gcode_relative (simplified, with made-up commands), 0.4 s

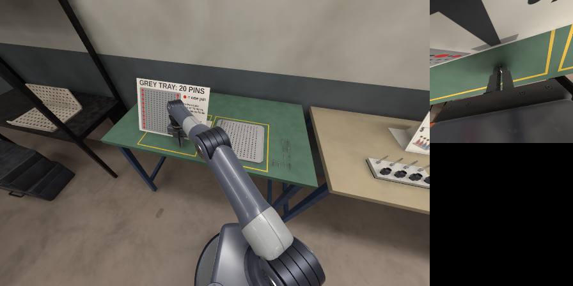R 491 492 15, -18 -1 -98, 1 -100 0, 7. Base. Camera 16 175 664, 62 16 -77, 25 -97 0

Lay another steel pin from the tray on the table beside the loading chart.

G91 G1 X-0.1 Y0.3 Z-0.3 A-0.1 B0.1 C0.0 S16.4
